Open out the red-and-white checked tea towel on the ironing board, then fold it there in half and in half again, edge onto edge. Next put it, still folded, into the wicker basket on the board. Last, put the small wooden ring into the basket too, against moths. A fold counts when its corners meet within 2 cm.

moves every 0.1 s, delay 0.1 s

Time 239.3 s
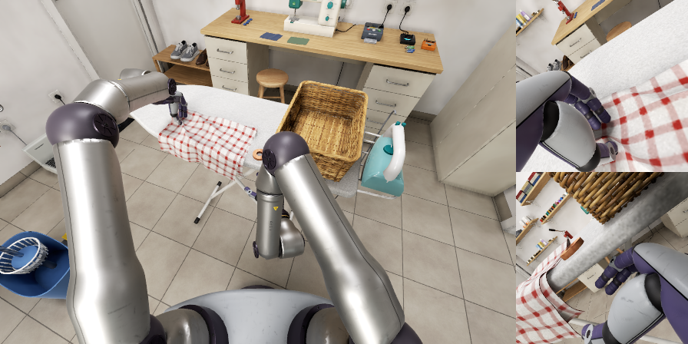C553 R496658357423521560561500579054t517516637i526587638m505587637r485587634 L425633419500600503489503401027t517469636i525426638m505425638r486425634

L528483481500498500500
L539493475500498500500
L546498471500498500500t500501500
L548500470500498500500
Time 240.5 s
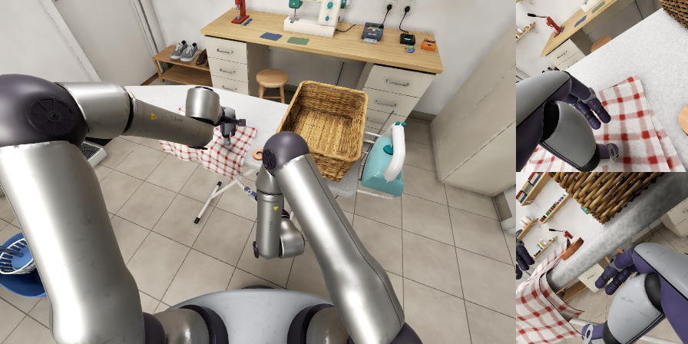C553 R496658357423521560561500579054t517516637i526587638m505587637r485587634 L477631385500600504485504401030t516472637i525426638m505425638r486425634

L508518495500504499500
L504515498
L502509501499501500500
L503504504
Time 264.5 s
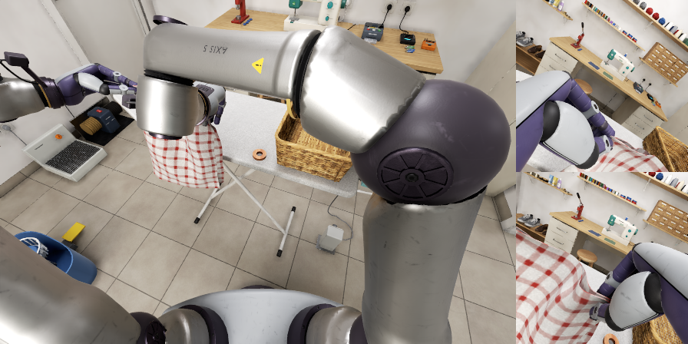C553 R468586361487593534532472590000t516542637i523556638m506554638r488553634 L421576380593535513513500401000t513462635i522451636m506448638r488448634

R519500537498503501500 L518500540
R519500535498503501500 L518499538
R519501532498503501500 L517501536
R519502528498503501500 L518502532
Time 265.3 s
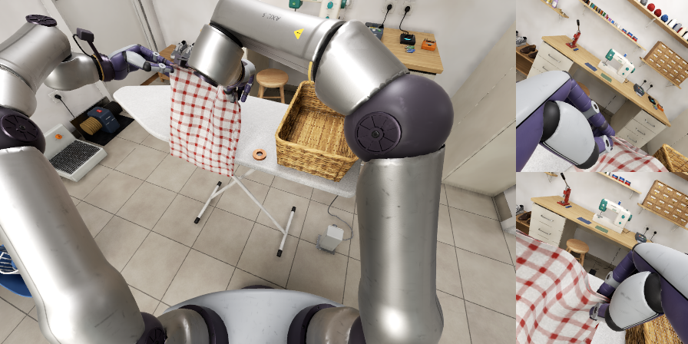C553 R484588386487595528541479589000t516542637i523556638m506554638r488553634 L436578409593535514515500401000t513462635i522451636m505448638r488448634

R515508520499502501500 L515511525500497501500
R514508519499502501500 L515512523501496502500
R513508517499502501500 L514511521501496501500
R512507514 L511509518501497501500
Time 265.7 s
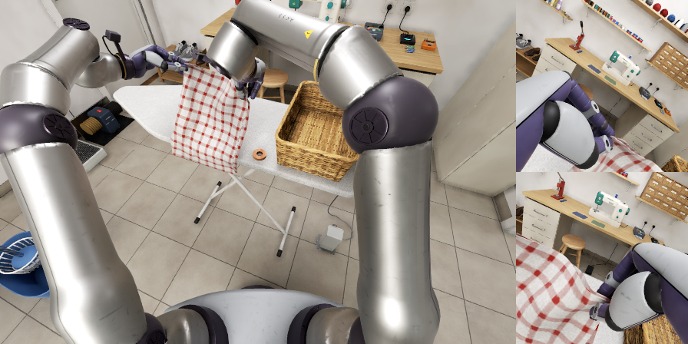C553 R490591394486596526544482588000t516542637i523556638m506554638r488553634 L443583419591537518519501402000t513462635i522451636m506448638r488448634

R507504508 L506506511
R502501503 L502502504500499500500
R500500500500500500500
R500500500 L500500500500499500500
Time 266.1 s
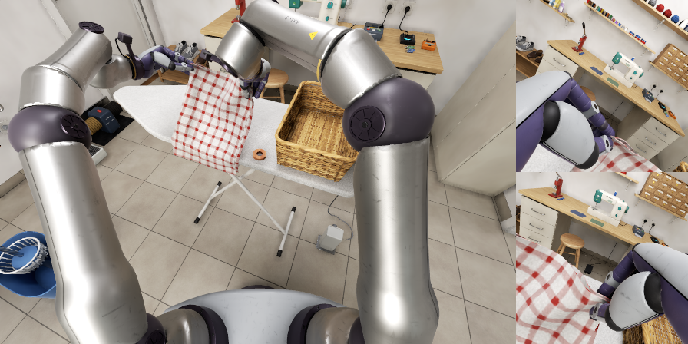C553 R492592397486596526544482588000t516542637i523556638m505554638r488553634 L444585422591537520521501402000t513462635i522451636m505448638r488448634

hold
hold
hold
hold
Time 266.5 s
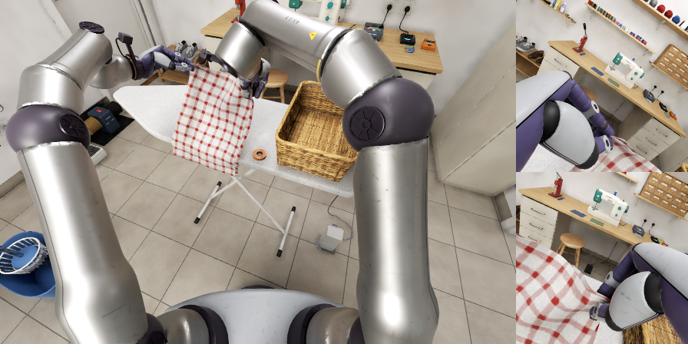C553 R492592397486596526544482588000t516542637i523556638m505554638r488553634 L444585422591537520521501402000t513462635i522451636m505448638r488448634

hold
hold
hold
hold
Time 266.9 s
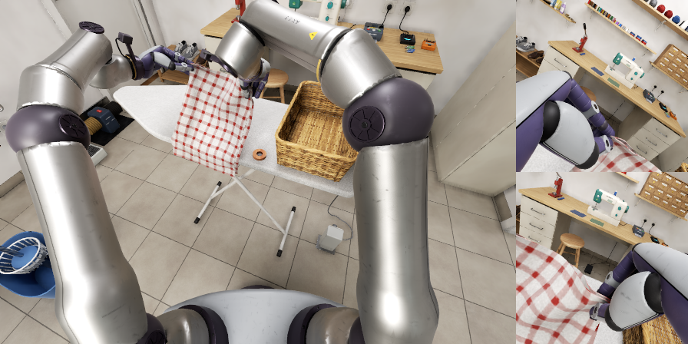C553 R492592397486596526544482588000t516542637i523556638m505554638r488553634 L444585422591537520521501402000t513462635i522451636m506448638r488448634

hold
hold
R501508501501501499500 L501510501502501501500
R502516502502501497500 L501522503503502502500
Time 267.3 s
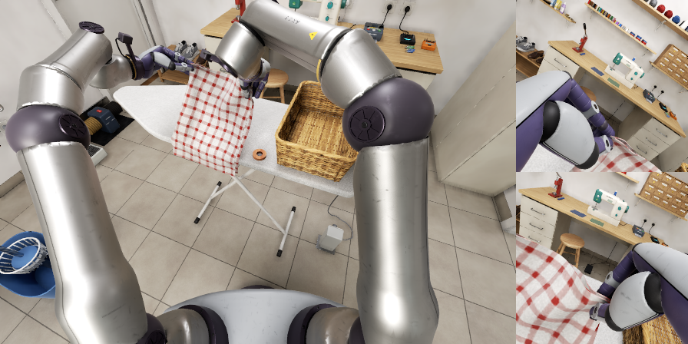C553 R492593397487595527545482588000t516542637i523556638m506554638r488553634 L444586422590538520521503402000t513462635i522451636m505448638r488448634

R503521503503501496500 L501529505504503503500
R504521503504501496500 L502529504505503503500
R503521502504500496500 L501530503506503503500
R501520499504500496500 L499529501506503503500
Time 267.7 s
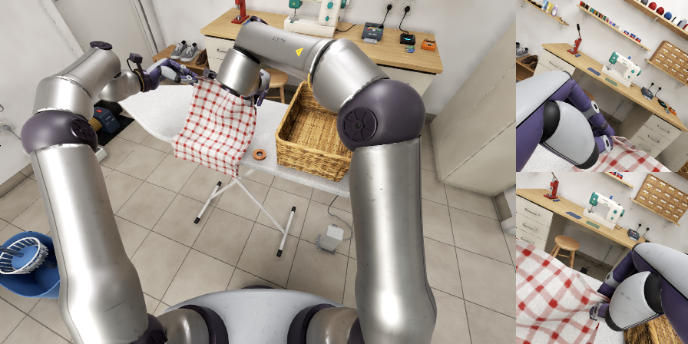C553 R494602398493595532544475586000t516542637i523556638m505554638r488553634 L445599424590540519516510402000t513462635i522451636m506448638r488448634

R497515494505502495500 L497520496507504503500
R494509489505503495500 L494510491508505503500
R492504486506503494500 L492504488509506502500
R492503486507503494500 L493503488508506502500
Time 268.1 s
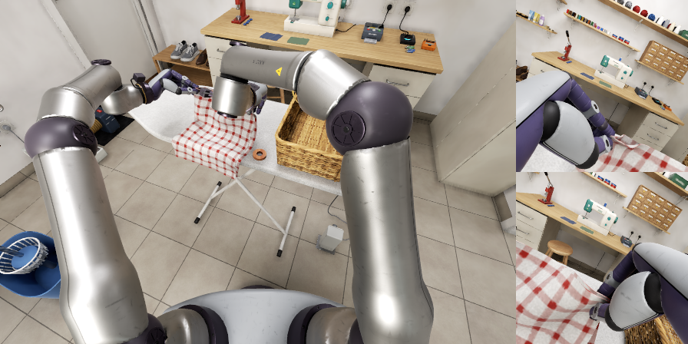C553 R492607394501592539544465582000t516542637i523556638m506554638r488553634 L443605420589542517508522403000t513461635i522451636m506448638r488448634

R491503485507502494500 L492503487508505502500
R492503485507502494500 L493503487509505502500
R491504485508501494500 L492503487509505501500
R492504485509500494500 L492504488509505501500
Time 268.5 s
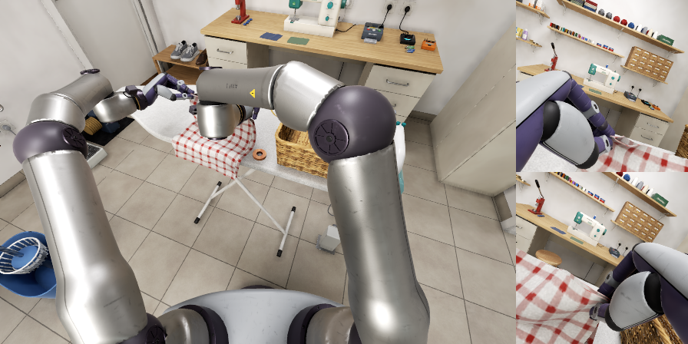C553 R489608388510587549543452577000t516542637i523556638m505554638r488553634 L439606415589542516501535406000t513461635i522451636m505448638r488448634

R492504485509499495500 L492504487510504501500
R492504486508499495500 L493504487510503501500
R492505486508500495500 L493504488509504501500
R493507487507500495500 L493506488508505501500
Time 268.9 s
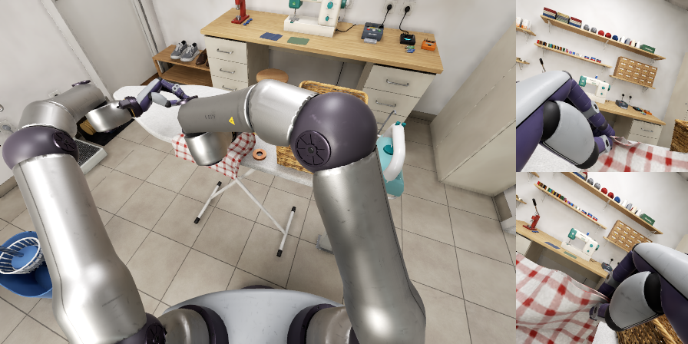C553 R486609383515579560538439570000t516542637i523556638m506554638r488553634 L436608409589541518495548413000t513461635i522451636m505448638r488448634

R493508488506501495500 L493508489508505502500
R493508488506502495500 L493508489509504502500
R492509488506502495500 L493508489509504502500
R493509488506502496500 L493508488508505502500
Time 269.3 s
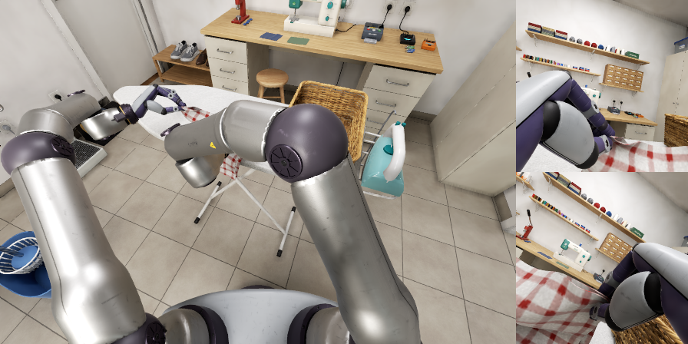C553 R483613378522571567534430563000t516542637i523556638m506554638r488553634 L433611404589542517488559420000t513461635i522451636m505448638r488448634

R493509488506501496500 L493508489508505501500
R494509488506501495500 L494508489508504501500
R493509489507500495500 L493508489509503501500
R493509489507500496500 L493509489509504501500
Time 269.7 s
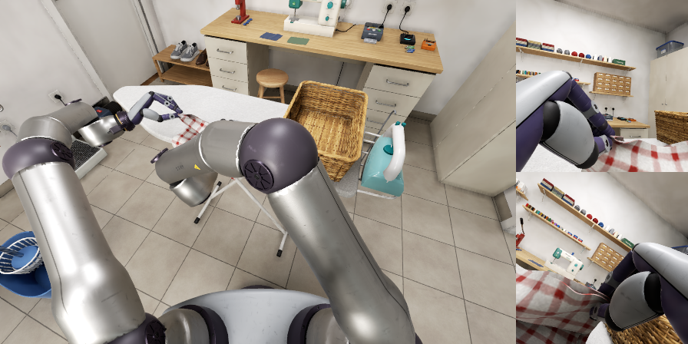C553 R480616373527563573530423556000t516542637i523556638m505554638r488553634 L430614400589541517482568429000t513461635i522451636m505448638r488448634

R494510489507500496500 L494509490509504501500
R494510490506500496500 L494509490508503501500
R495511491505501496500 L495510491507503501500
R495512492505501497500 L495512492507504500500
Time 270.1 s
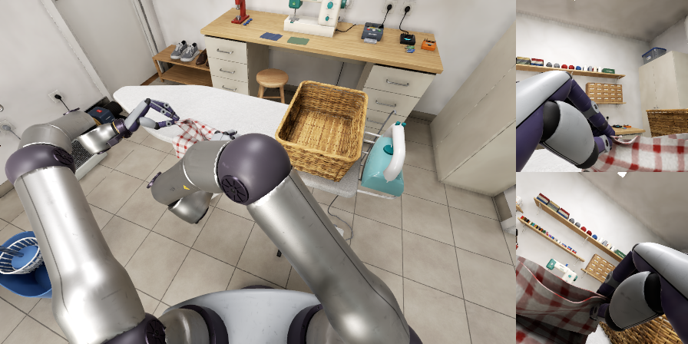C553 R478620368530555578525416549000t516542637i523556638m505554638r488553634 L428618395590541518478576439000t513461635i522451636m505448638r488448634

R495513493505500497500 L495512493507504500500
R496513493504500497500 L496512493507503500500
R496513493504501497500 L497512493507503500500
R496513493505501498500 L496512493507503500500
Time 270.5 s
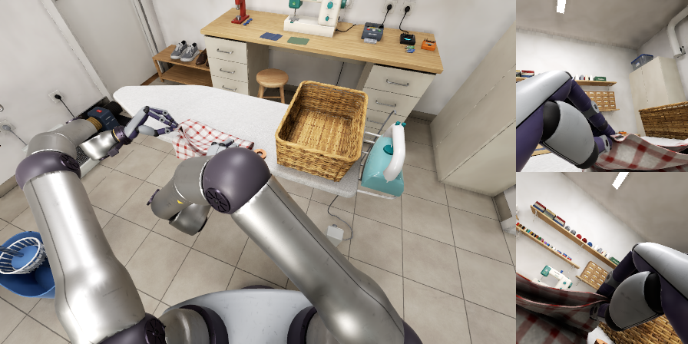C553 R476625365533548581522412543000t516542637i523556638m505554638r488553634 L426623392590539518475582449000t512461635i522451636m505448638r488448634

R496513493505500498500 L496512494507502500500
R497510494504500498500 L497510495506502500500
R498506497 L498506496
hold
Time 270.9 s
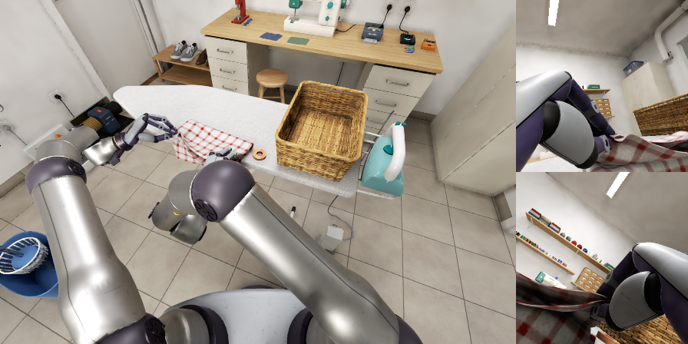C553 R475629363534542584519409538000t516542637i523556638m506554638r488553634 L425627390591537518474586456000t512461635i522451636m505447638r488448634

R500501500
hold
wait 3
R500499500 L500499501
R502495503498500501500 L502495504497499500500
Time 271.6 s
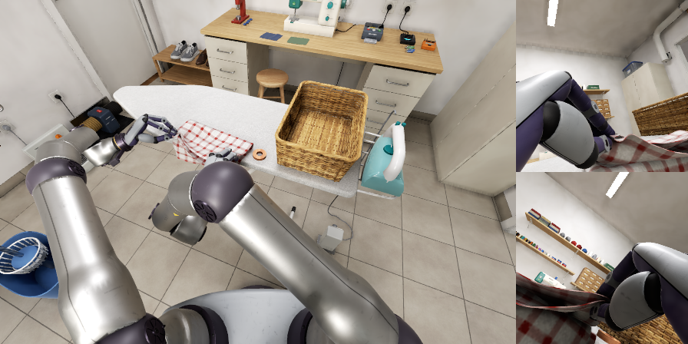C553 R475630363534543584519410538000t516542637i523556638m505554638r488553634 L425627390591537518474586456000t512461635i522451636m505447638r488448634

R504490507495500503500 L504491507493497500500
R506484511493500504500 L506486510489496500500
R506482513491499505500 L506483512487495499500
R508480514490499506500 L507481513487494499500
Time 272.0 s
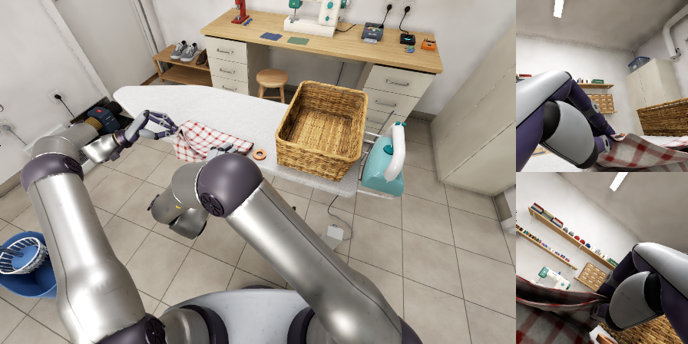C553 R476625367532550580523414545000t516542637i523556638m506554638r488553634 L427623393590539517476580445000t512461635i522451636m506447638r488448634

R508480513491498506500 L507480513487493499500
R508480514492498506500 L508480513487493499500
R508481515491499507500 L508481513487493499500
R508484515490500507500 L508483514487493499500
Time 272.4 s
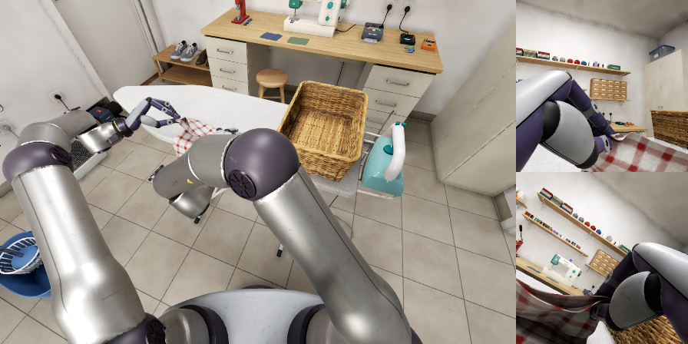C553 R479617372525564573530423557000t516542637i523556638m505554638r488553634 L430615399590541518484567428000t513461635i522451636m505447638r488448634

R508486515490502507500 L507484514487493499500
R507488516490502507500 L508486514487493500500
R507489515490502507500 L508487513488492500500
R508489516490501507500 L508487513488492499500
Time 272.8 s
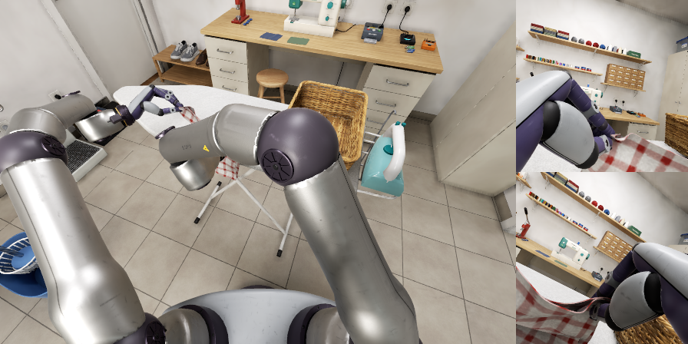C553 R482612379519576562539436567000t516542637i523556638m505554638r488553634 L433608405588544519492552415000t513461635i522451636m505447638r488448634

R509488516490500507500 L508486514488492499500
R509488516491499507500 L508486515488491498500
R509489516491498508500 L509486514489490498500
R509489517492497508500 L509486514490490497500
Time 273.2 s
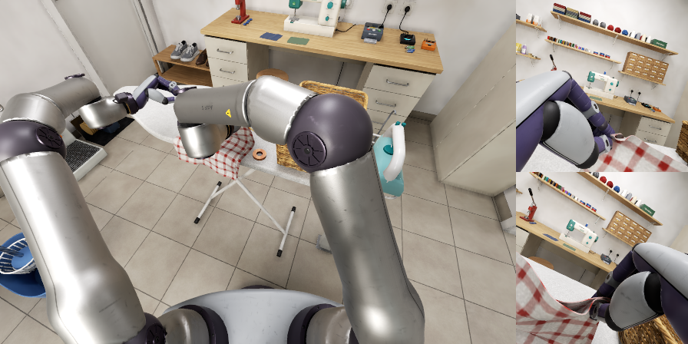C553 R486607385511586550545451575000t516542637i523556638m506554638r488553634 L436603411587545522505536407000t513461635i522451636m506447638r488448634

R509489517493496507500 L509487514490490497500
R508490516493497507500 L509488515490491498500
R509491516493500506500 L510487516491493499500
R509493516494501505500 L509489516491494499500
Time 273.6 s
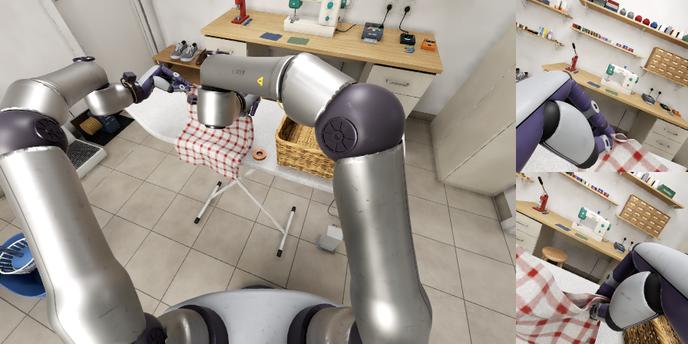C553 R489603392500592540546464581000t516542637i523556638m505554638r488553634 L440597418585545526519521404000t513461635i522451636m506447638r488448634

R508495515494501505500 L509490516491494499500
R508495515494501505500 L510490515492493499500
R508495515494501504500 L509490515492493499500
R508494515495501504500 L509490515493492499500
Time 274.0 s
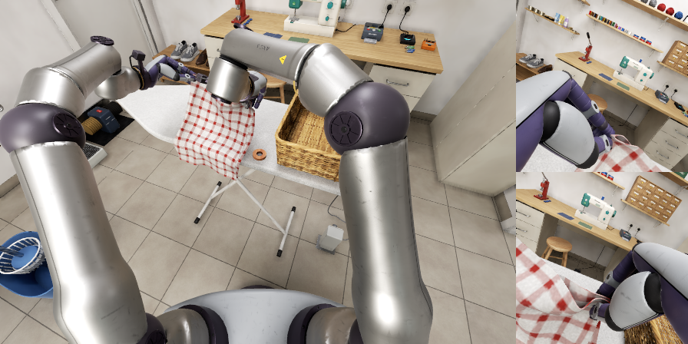C553 R492601398494595532550475583000t516542637i523556638m506554638r488553634 L444593425584547528528508404000t513461635i522451636m506447638r488448634

R508495515495500505500 L509491515494492498500
R508496513496499505500 L509491513495492498500
R506496511497499504500 L507492512496493498500
R503497507 L505494507498495499500
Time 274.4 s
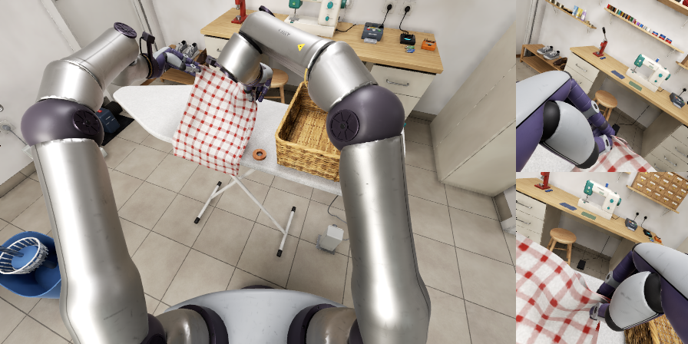C553 R495599404488596525551485585000t516542637i523556638m506554638r488553634 L448589431581548533538499408000t513461635i522450636m506447638r488448634

R501500503499500501500
hold
hold
hold
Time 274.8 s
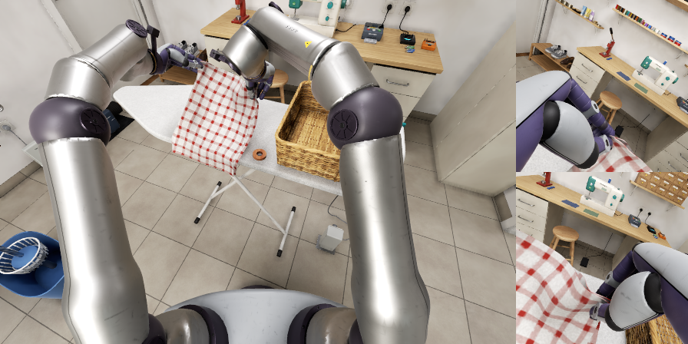C553 R496599405486596523551487585000t516542637i523556638m505554638r488553634 L449588432581548535541498409000t513461635i522451636m506447638r488448634

hold
hold
hold
hold
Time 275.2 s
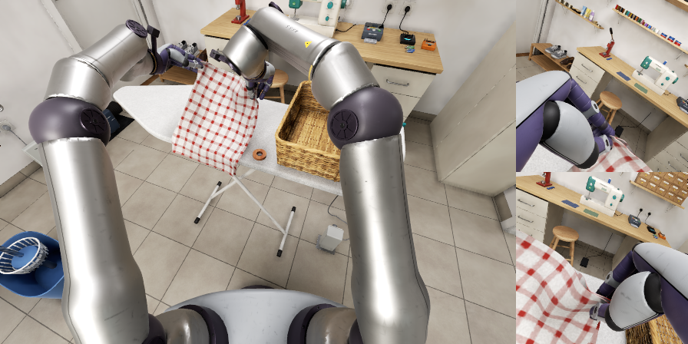C553 R496599405486596524551486585000t516542637i523556638m506554638r488553634 L449588432581548535541498409000t513461635i522451636m506447638r488448634

hold
hold
hold
hold
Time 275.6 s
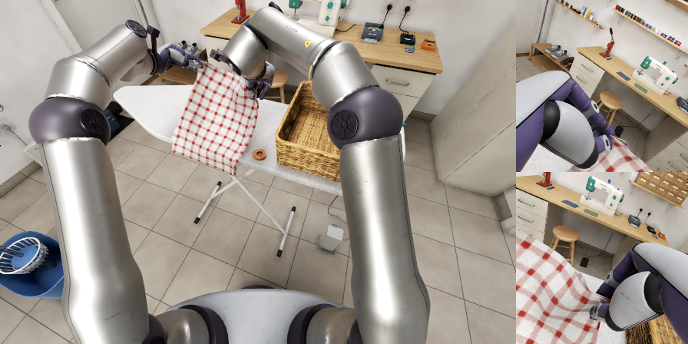C553 R496599405486596524551486585000t516542637i523556638m506554638r488553634 L449588432581548535541498409000t513461635i522451636m505447638r488448634

hold
R500505498502501498500 L499508500502502500500
R499510497503501496500 L499517499504504501500
R497513496504501496500 L498523499505504502500
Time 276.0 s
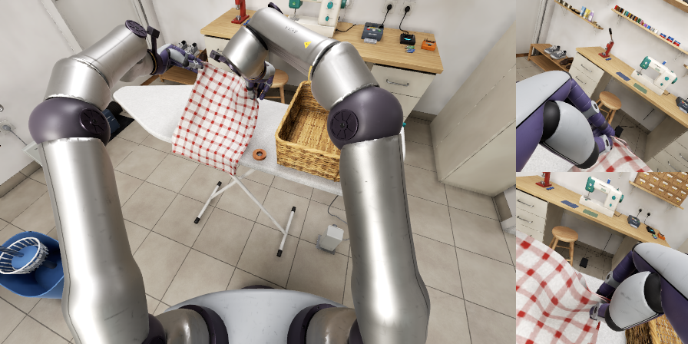C553 R496600404488596525551484584000t516542637i523556638m505554638r488553634 L449590432581547534539500408000t513461635i522451636m506447638r488448634

R498514496505501496500 L498523498506504502500
R497514495505500495500 L498523498506504502500
R497514495505500495500 L498523498506504502500
R497514494505500496500 L497522496506504502500
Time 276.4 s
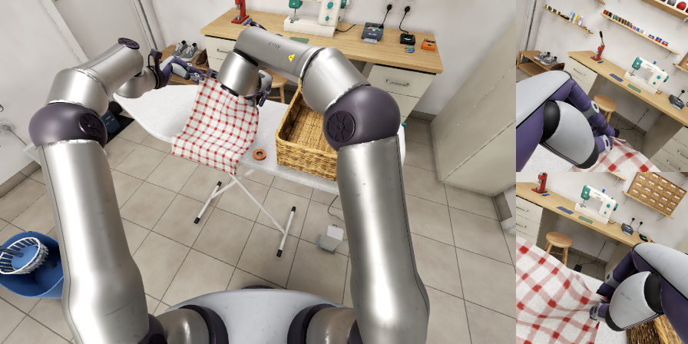C553 R495606403495595532550475583000t516542637i523556638m506554638r488553634 L448600431582547534533509406000t513461635i522451636m506447638r488448634

R495513492505501495500 L496520494506505502500
R494509489505502494500 L494513492506506503500
R493506488505502494500 L493508490506507503500
R493504487505503495500 L493505489507508503500
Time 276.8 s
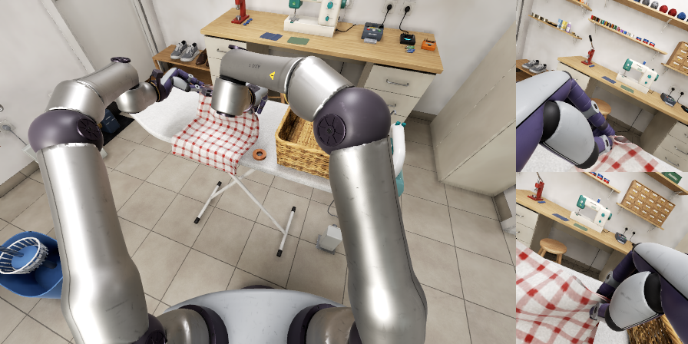C553 R493610399502592539549465580000t516542637i523556638m506554638r488553634 L446607428582547532526519405000t513461635i522451636m505447638r488448634

R493505487506503495500 L492505489507508503500
R493504487506502494500 L492504489507507502500
R492504487506501494500 L492505489507507502500
R493505488507500494500 L493506489507507502500
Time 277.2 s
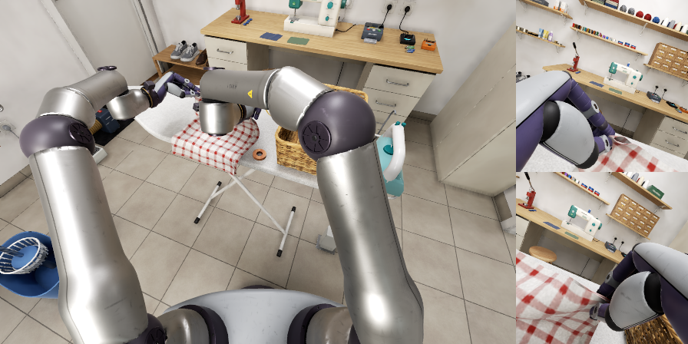C553 R491612394511588547548454574000t516542637i523556638m506554638r488553634 L443609423584547528514530406000t513461635i522451636m506447638r488448634

R493504488507500494500 L493505489508507501500
R493504488507500495500 L493505489508506501500
R493505488507499495500 L493505489508506501500
R494505487508499495500 L493505489509506501500
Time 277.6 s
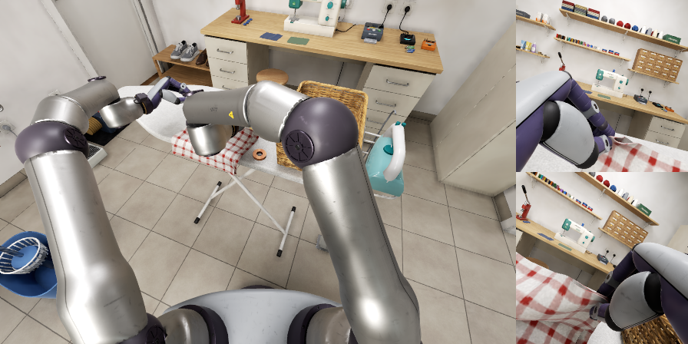C553 R488614389517581556544442569000t516542637i523556638m505554638r488553634 L440611418585547525504541409000t513461635i522451636m505447638r488448634

R494504488507499495500 L493505489509505500500
R493505488506499495500 L493506489508505500500
R494506489506500496500 L494507489507505501500
R493507489505501496500 L494507489507506501500
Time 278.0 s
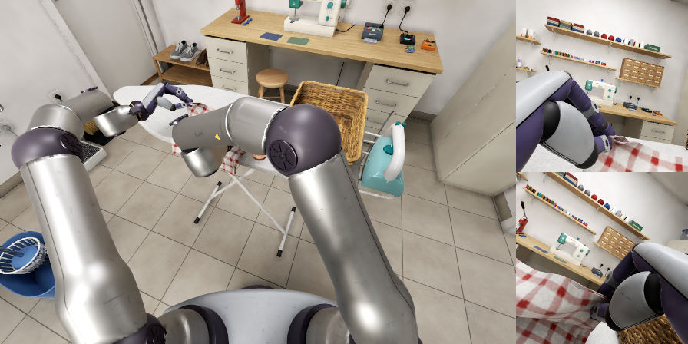C553 R485615384522573564538433564000t516542637i523556638m506554638r488553634 L437614413586544524497552415000t512461635i522451636m505447638r488448634

R494507489504501496500 L494506489507506501500
R494507489504501496500 L493507490507505501500
R493507489505501496500 L494507490507505501500
R493507490505501496500 L494508490507505501500
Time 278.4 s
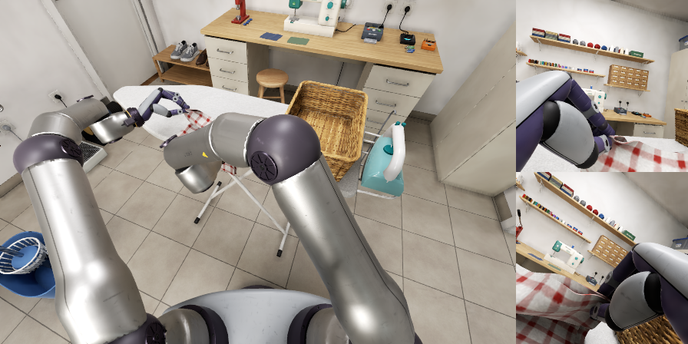C553 R483618380527567569534426558000t516542637i523556638m506554638r488553634 L434616409587543522490561422000t512461635i522451636m506447638r488448634

R494507489504501497500 L494507490508505501500
R494507489504501497500 L494507490508505501500
R495507490505501496500 L494507490507505501500
R494507490505500496500 L494507490507505501500
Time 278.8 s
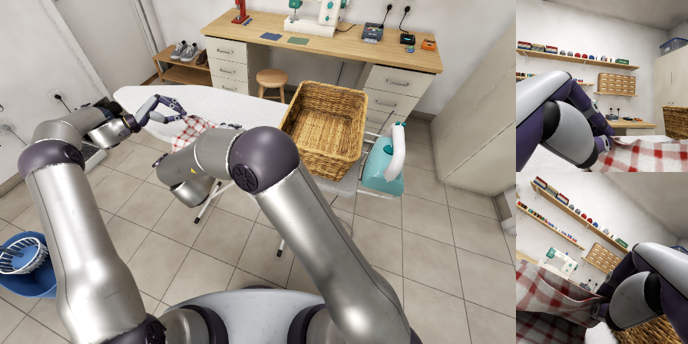C553 R480621375531561573531421553000t516542637i523556638m506554638r488553634 L432619404588542521483570430000t512460635i522451636m506447638r488448634

R494507490505500497500 L495507491507505501500
R495507490505501497500 L494506490508504500500
R494508490504500497500 L494507489507504500500
R494508491504500497500 L494507489506504501500
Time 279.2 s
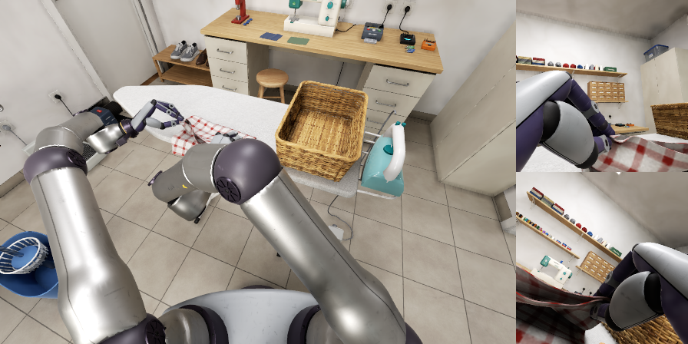C553 R478623371534554577527416547000t516542637i523556638m505554638r488553634 L429622400589541520479577439000t512460635i522451636m505447638r488448634

R495507491504500498500 L494507489507503501500
R495508491503500498500 L493507489506503500500
R494508490503500498500 L493508489506503500500
R494508490503500498500 L493508489506503500500
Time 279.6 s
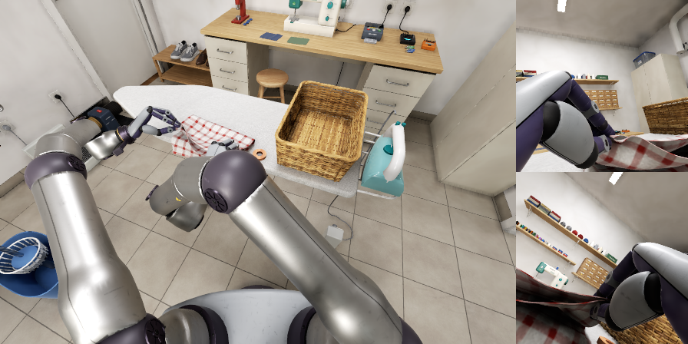C553 R476627367536549580524413542000t516542637i523556638m505554638r488553634 L426625395590540519475582448000t512460635i522451636m506447638r488448634

R494508491503500498500 L493507488506502500500
R495508492503500498500 L494506488506502500500
R495507492503500498500 L495506490505502500500
L497504494503501500500
